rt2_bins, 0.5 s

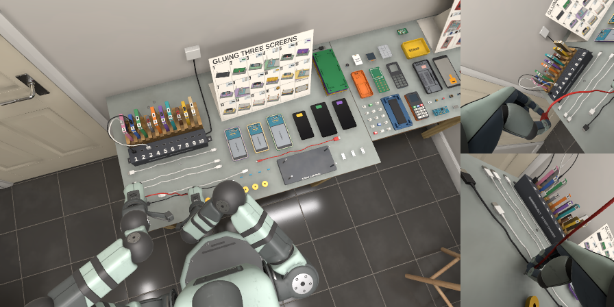R 411 20 28, 10 -10 -99, 99 0 10, 0, tips 16 35 103, 19 42 104, 5 47 106, -8 36 47. L 414 171 303, 0 14 -99, -100 0 0, 6, tips 13 -26 104, 13 -49 105, 6 -38 53, -9 -36 47. Base. Camera 230 -40 1253, 25 -9 -96, -28 -96 2

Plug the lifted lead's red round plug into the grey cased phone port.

0 127 127 128 127 121 128 255 128 128 128 128 128 128 128 128 128 128 128 128 128 128 128 128 128 128 255 128 128 128 128 128 128 128 128 128 128 128 128 128 128 128
